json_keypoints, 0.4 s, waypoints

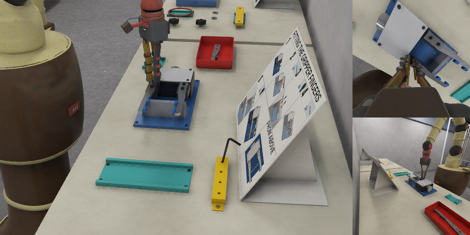R 455 74 91, 0 0 -100, 78 -62 0, 8. Base. Camera 984 -1097 691, -32 80 -50, 93 36 -1
{"arm": {"points": [454.1, 74.5, 211.5, 443.6, 83.2, 91.4, 465.5, 65.7, 91.5]}, "base": [0.0, 0.0, 0.000]}

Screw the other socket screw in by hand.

{"arm": {"points": [454.5, 71.4, 211.8, 450.9, 84.0, 91.8, 459.0, 58.0, 91.9]}, "base": [0.0, 0.1, 0.000]}
